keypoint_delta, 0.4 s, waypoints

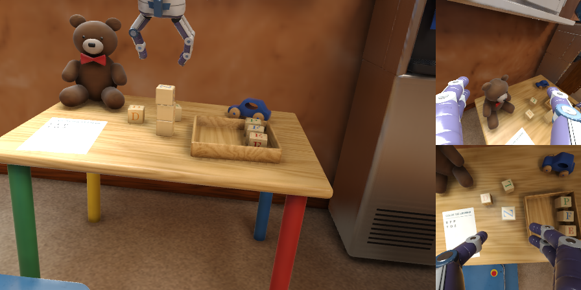R -107 131 842, 2 95 32, 100 -1 -5, 69, tips 0 -44 145, 12 42 146, -12 42 146. L -397 -38 966, 57 37 74, 81 -10 -58, 126, tips 0 75 145, 12 -74 147, -12 -74 147. Camera 333, 4 37 93, 100 -10 0

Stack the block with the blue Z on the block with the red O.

done
